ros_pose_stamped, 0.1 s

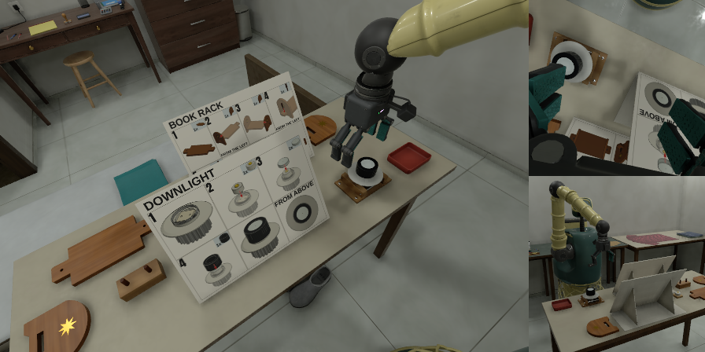R 623 -126 242, 0 0 -100, 0 100 0, 112. Camera 385 289 680, 56 -35 -75, -62 -78 -11
pose: {position: {x: 0.6230, y: -0.1262, z: 0.2418}, orientation: {x: 0.000, y: -1.000, z: 0.000, w: 0.000}}
gripper: {position: 0.1119}

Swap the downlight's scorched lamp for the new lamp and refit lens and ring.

gripper: {position: 0.0879}
